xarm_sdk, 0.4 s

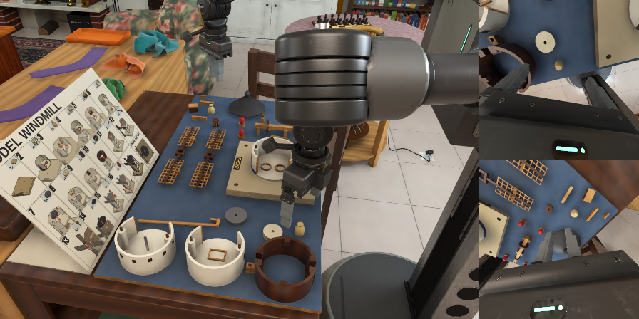R 677 -231 170, -1 1 -100, 73 -69 -1, 24. L 392 222 99, 0 0 -100, -49 -87 0, 110. Base. Camera 432 808 661, 13 -78 -61, -99 -17 1
right.set_servo_cartesian([677.1, -231.1, 169.8, -179.4, -0.2, 46.6])
right.set_gripper_position(185)
left.set_servo_cartesian([391.6, 221.6, 98.6, -179.7, 0.0, -29.3])
left.set_gripper_position(850)
base.move(0.0, 0.0, 0.0)

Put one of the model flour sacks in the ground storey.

right.set_servo_cartesian([708.2, -268.8, 162.1, -179.9, 0.2, 46.6])
left.set_servo_cartesian([386.2, 223.1, 70.5, -179.7, 0.0, -30.2])
